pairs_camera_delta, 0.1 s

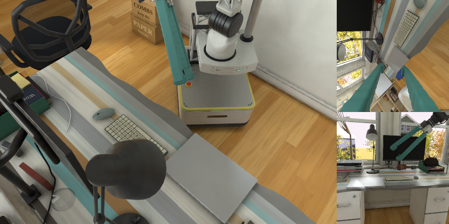R 54 -127 930, 27 95 15, 29 -23 93, 91. Camera 976, 0 -59 -81

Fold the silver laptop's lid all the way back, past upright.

position x=+14 y=+41 z=-6 rotation rx=+3.8 ry=-11.8 rz=-0.7 grip=-40
